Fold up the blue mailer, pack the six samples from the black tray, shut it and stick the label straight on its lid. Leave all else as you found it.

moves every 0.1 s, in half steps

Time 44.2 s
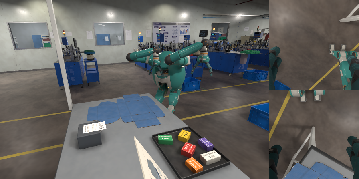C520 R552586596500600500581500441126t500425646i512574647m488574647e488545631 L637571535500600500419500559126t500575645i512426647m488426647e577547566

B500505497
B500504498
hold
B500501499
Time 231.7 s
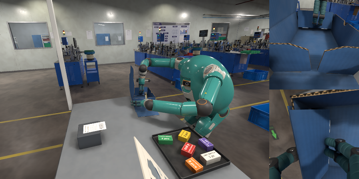C520 R510617562489597522512523404037t500474644i512528646m488527645e533559622 L516620506487533593599500514126t500597630i512401631m488403632e589590416

hold
Ri500498500 Li500505503m500504502
Rt500502500 Lt500495503i500504503m500503502
Li500504503
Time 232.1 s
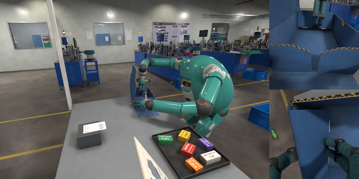C520 R510617562489597522512523404036t500474644i512528646m488527645e533559622 L516620506487533594599500514126t500594632i512404633m488407635e589590416

Lt500496503m500502501
Rt500502500m500499500
hold
Li500503502
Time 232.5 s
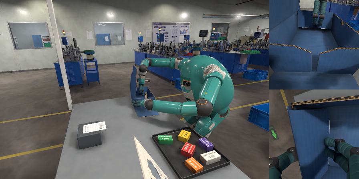C520 R510617562489597522512523404036t500474645i512528646m488526645e533559622 L516620506487533594599500514126t500593632i512405634m488408636e589590416

Lt500495504i500505503m500503502
Rt500503499 Lt500492505i500507503m500505502
Ri500499499 Lt500488507i500510505m500509504
Lt500488506m500509504
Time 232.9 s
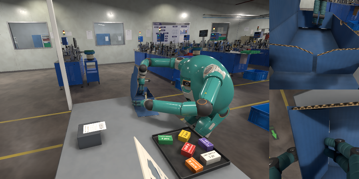C520 R510617562489597522512523404036t500474644i512527645m488526645e533559622 L516620506487533594599500514126t500591634i512410636m488411637e589590416

Lt500486508i500510505m500511505
Lm500511506
Lm500512506
Ri500499500 Lt500487507i500508504
Rt500504499
hold
Rt500502500i500500501m500500501 Lt500488507i500507504m500513506
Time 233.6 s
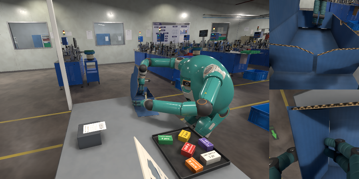C520 R510617562489597522512523404036t500474644i512527645m488526645e533559622 L516620506487533594599500514126t500591635i512411636m488412637e588590416

R500500500497500500500t500508498i500496500m500496500
R500498503496500501500t500514496i500490499m500490498
R501498504496500501500t500523492i500484496m500484496 Lm500514507
R500498503494500499500t500522492i500485496m500485496
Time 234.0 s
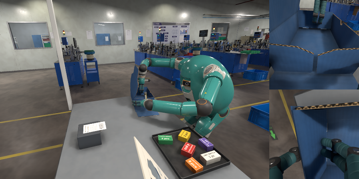C520 R510617563489597519512521403020t500481643i512518644m488517644e534559624 L516620506487533593599500514126t500591635i512411636m488413638e588590416

R500498500494500499500t500523491i500485496m500486496
R500498497494500499500t500521492m500489497 Li500506503m500515507
R502498496494498499500t500518493i500493499m500492498
R500500497493498500500t500514495i500496500m500494499
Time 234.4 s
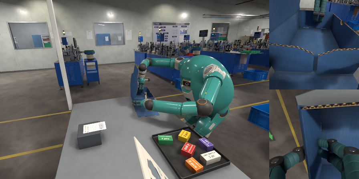C520 R510617564489598516512518402010t500486643i512513643m488513643e535559626 L516620505487533593599500514126t500592635i512411637m488413638e589590416

R500500497493500500500t500511496i500497500m500496499
R500500497494500499500t500510496i500498499m500496499 Li500505503m500516507
R499500498494500499500t500509497i500498499m500497499
R500500500494500499500t500512495i500496498m500495498 Lt500488507m500517508
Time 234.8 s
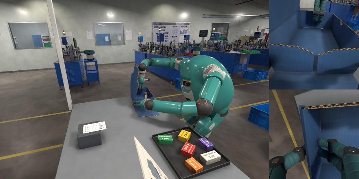C520 R510617564490599512512513402010t500486643i512514644m488513644e536559629 L516620506487533593599500514126t500592635i512411637m488413638e589590416

R500500500494500499500t500516493i500492497m500491497
R501502502494500499500t500517491i500490496m500489495
R500502503493500500500t500517491m500488495 Lm500518508
R500502503494500499500t500519491i500487495m500485494
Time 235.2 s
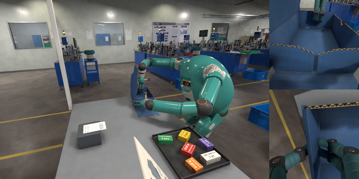C520 R510617565490599507512509401007t500488642i512513644m488513644e537559632 L516620506487533593599500514126t500592634i512412637m488414639e589590416

hold
hold
Rt500517492
Li500504502m500519508
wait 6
R500502497504500502500
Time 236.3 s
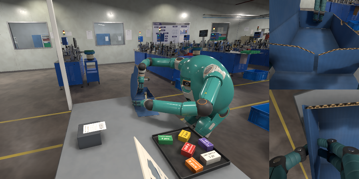C520 R510617565490599507512508401006t500489643i512512644m488513644e538559632 L516620506487533593599500514126t500592634i512412637m488414639e589590416

R499504496510500503500
R499504496513500500500
R499506496513500500500
R500508497514500502500
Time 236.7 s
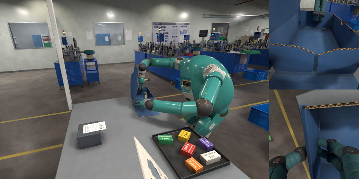C520 R510617565489598515512516402006t500488643i512512644m488512644e536559628 L516620506487533593599500514126t500592634i512412637m488414639e589590416

R500508497514500502500
R500508497514500502500
R500510497514500502500 Li500503502m500520508
R500510497513500500500e491494474
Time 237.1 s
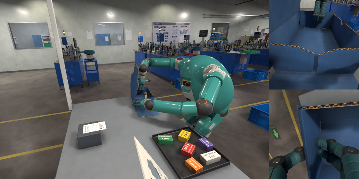C520 R510617565488596524512526404006t500488643i512511643m488511644e534559623 L516620506487533593599500514126t500592634i512412637m488414639e589590416

R499510498513500500500e492488476
hold
R500510500
hold
hold
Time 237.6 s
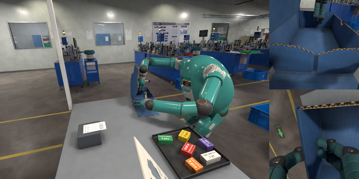C520 R510617564487595529511531406006t500487643i512511643m488511643e533557620 L516620506487533593599500514126t500592634i512412637m488414639e589590416

L498500501
hold
hold
Lt500488507i500502501
L498500501
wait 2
Rt500519491i500490497m500489496
Lt500491505m500514506
Lt500497502i500501500m500504502
Lt500501499i500499499m500499499
Lt500502498i500497498m500498498
Lt500503497i500496498m500497498
L499500498t500504496i500494497m500494496
Lt500508493i500489494m500486492
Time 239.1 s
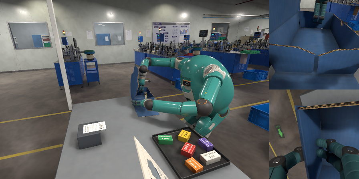C520 R510617564487595529511531406006t500487644i512511643m488511644e533557620 L516620506487533594599500514126t500596631i512408635m488411636e589590416

L499502498i500490494m500487492
Lt500504496
hold
hold
hold
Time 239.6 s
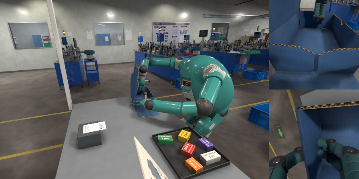C520 R510617564487595529511531406006t500487644i512511643m488511644e533557620 L516620506487533593599500514126t500602626i512398629m488398629e589590416

Rt500517491i500492497m500490496 L503500490t500500501m500501500
R500510500497500500500t500515493i500494498m500493497 L507498480500498500500t500497502i500502501m500502502
R500510500493500498500t500512495i500496499m500494499 L512492466500496500500t500497503i500503502m500504502
R498510501490500497500t500511495i500497499m500496499 L518484457500492500500t500489509i500512507m500511507
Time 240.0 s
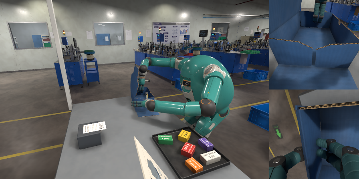C520 R510617564488596526512527405006t500487644i512511644m488511644e533557622 L518619500485533593599500516126t500599628i512401631m488402631e592589414

R498510501489500498500t500510496i500498500 L529472461497488502500t500489510i500513508m500512508
R498510501489500498500t500509496i500499500m500497499 L542462476494484505500t500488510i500512508m500512508
R498510501489498498500t500508497 L546456498492482506500t500488508i500511507m500510506
R498508501489500498500 L545454514492482506500t500486509i500512508m500514509
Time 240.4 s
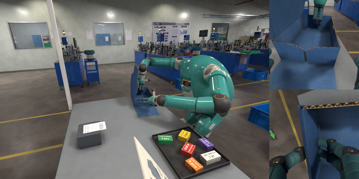C520 R510617565488598518512519403007t500487643i512512644m488511644e535557626 L526611497472537589596505528126t500585640i512415640m488416640e603580405

R500508500489500498500 L540454523494482505500t500487507i500512508m500512507e528428477
R500508500489500498500i500499500m500497499 L534460529494482505500t500490504i500511505m500512505e515424486
R500508500490500497500t500507497 L528472534492484506500t500491502i500513503m500513502
R498506501490500497500m500498500 L521482534490486507500i500513501m500511501
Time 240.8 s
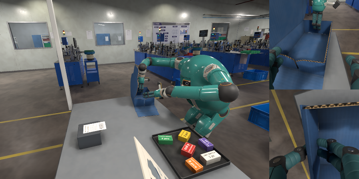C520 R510617565490599510512511401007t500488643i512512644m488512644e537557630 L533603503459540582591511540123t500571646i512431647m488432647e607564402

R498506501492500499500t500508497i500497499m500496499 L512494529494490505500i500512500m500512500e476440508
R500506500494500499500 L507492522498494504500t500497500i500511500m500511500
R500506500496500498500 L510498520498498501500t500491500i500511500m500511500
L507496520496498501500t500490500i500512500m500511500e492512503
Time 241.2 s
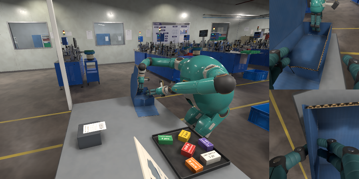C520 R510617565491599506513507401007t500488643i512512644m488512644e538558632 L535602508455541579589515543102t500564646i512445647m488445647e603554404

R500506500497500500500 L504500519496494501500t500490500i500512500m500511500e491526502
R500506500497500500500 L502498519497494502500t500492500i500512500m500511500
R501506502494500499500 L504498532495494504500t500492500i500512500m500511500
R498506501492500499500 L505494551492490506500t500491500i500512500m500512500
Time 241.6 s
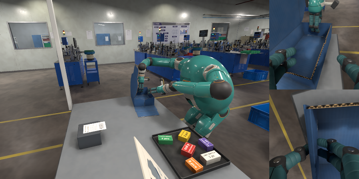C520 R510617565490600502513504401007t500489643i512512644m488512645e538559634 L536601514451543575587518546078t500554646i512459647m488458647e600561404

R500506503489500498500 L503492565490486507500t500491500i500512500m500512500
R500504503489500498500 L500492570492486509500t500490500i500512500m500512500
R501506502489500498500t500506498i500496499m500494498 L497494570492486509500t500497500i500505500m500505500e421568564
R500504500489500498500 L494496569490486507500t500498500i500505500m500505500e416556578
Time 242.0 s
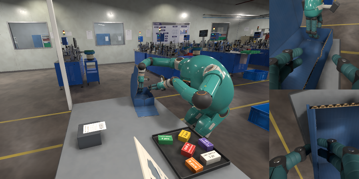C520 R510617565491599494513495401006t500489643i512513645m488513645e541559638 L536600529441545567580527553058t500545646i512470647m488469647e585578414

R500504500489500498500 L491498569490486507500t500496500i500506500m500506500e417544587
R500504503488500497500 L491502564489488506500
R500504503488500497500 L488502561488488504500i500506500m500506500
R500504503490500497500 L488504561490488503500t500495500i500506500m500506500
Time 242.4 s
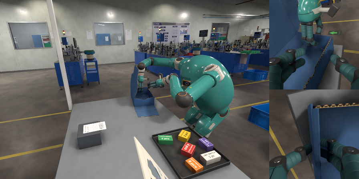C520 R510617565493599486513487402006t500489643i512513645m488513645e543559642 L533600543433547558574534558048t500541646i512476647m488476647e569586433

R500504500489500498500t500505499i500494498m500492498 L488504564491490504500i500505500m500506500
R498504501489500498500 L487504562490490503500t500495500i500506500m500506500e452502593
R500504503489500498500 L487504562490490503500t500495500i500506500m500506500e459494593
R500504503489502498500 L487506562490490503500t500494500i500506500m500506500e466496592
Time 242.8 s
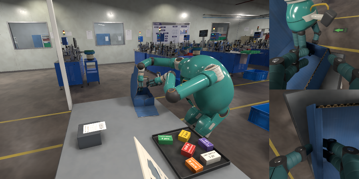C520 R510617565494597478512479403006t500490643i512513645m488513646e546560645 L530601556428549549569540561035t500535646i512483647m488482647e559587454

R501504502489502498500 L485510561492492503500t500494500i500506500m500506500e477498582
R500504500489500498500i500493497m500490496 L480512557494494502500t500494500i500506500m500506500
R500504500490500497500 L480510547t500493500i500506500m500506500
R498504501492500499500 L483510535t500493500i500506500m500506500
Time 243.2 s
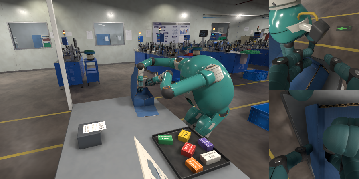C520 R510618565495595471512471405006t500490643i512513645m488513646e548560648 L526603568426551544566543562021t500528646i512489647m488489647e555587469

R500504500494500499500 L490506520t500493499i500506499m500506499
R500502500 L496502508t500493499i500506499m500506499
L498500501t500493500i500504500m500504500
Lt500495500
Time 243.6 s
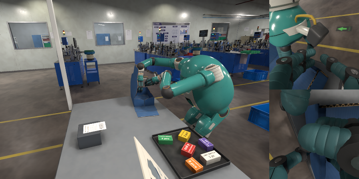C520 R510618565495595469512470405006t500490643i512513645m488513646e549560649 L526604569426550544566543562007t500519646i512495647m488495647e555588471

Lt500495500
Lt500494500
L499502498t500494500
L499502496t500495500
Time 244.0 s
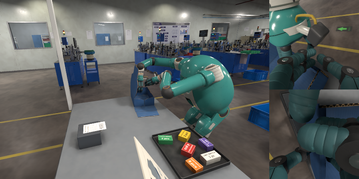C520 R510618565495595469512470405006t500490643i512513645m488513646e549560649 L525604569426550544566543562000t500513646i512496647m488496647e555588471

L498504494t500494500
L498504494t500494500
L499504496t500494500
L500504497t500497499i500502499m500503499
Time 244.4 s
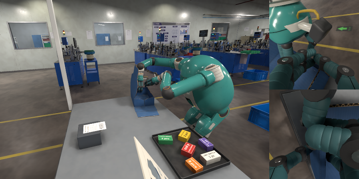C520 R510618565495595469512470405006t500490643i512513645m488513646e549560649 L525604568426550544566543562000t500507646i512496647m488495647e555589470

L500504500t500496497i500504498m500504498
L500504500t500495497i500505498m500505498
Rt500504500i500492497m500489495 L500506500t500490495i500508496m500508496
L500508500t500490495i500508496m500509496
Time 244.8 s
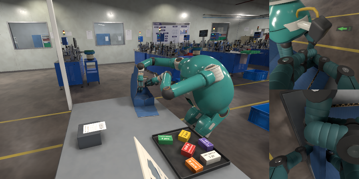C520 R510618565495595469512470405006t500490643i512513645m488513646e549560649 L525605568426550545566543562000t500505644i512498646m488497646e555589470

L500508500e498498501
L501510502e498498501
L500512500t500492496
L502514499
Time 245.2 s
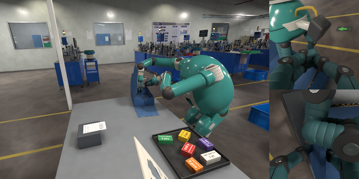C520 R510617565495595469512470405005t500490644i512512645m488513646e549560649 L525605568426550545566543562000t500504644i512498646m488497646e555589470

L502516499
L502520499
L499522498
L499524498
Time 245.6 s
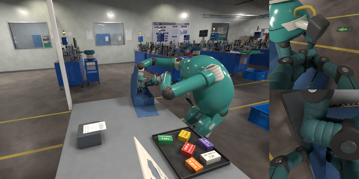C520 R510617565495595469512470405005t500490644i512512645m488513646e549560649 L525605569425549545566544562000t500504644i512498646m488496646e555589470

L499526498
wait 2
L499522496
L499518496
L498514494
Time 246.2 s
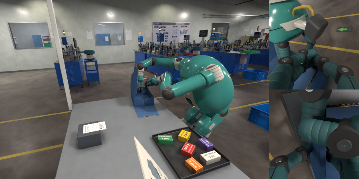C520 R510618565495595469512470405005t500490644i512512645m488513646e549560649 L525606569425549545566544561000t500504644i512498646m488495646e555590470

L498508494
L499504496
L498500497
L499498498
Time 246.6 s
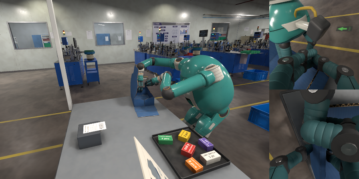C520 R510618565495595469512470405005t500490644i512512645m488513646e549560649 L525605569426550545566543561000t500504644i512498646m488497646e555589470

L500498497
hold
hold
hold
L499500498
